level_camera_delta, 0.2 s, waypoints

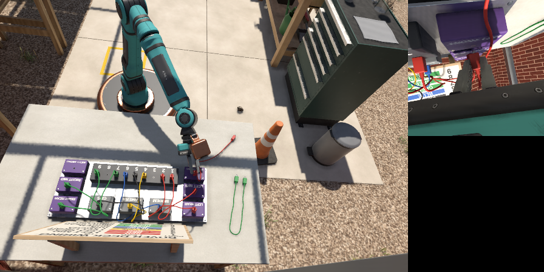R 100 965 419, 23 52 -82, 96 0 26, 16. Camera 1889, 12 85 52, 99 -14 0

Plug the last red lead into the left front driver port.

R500507500500500500484
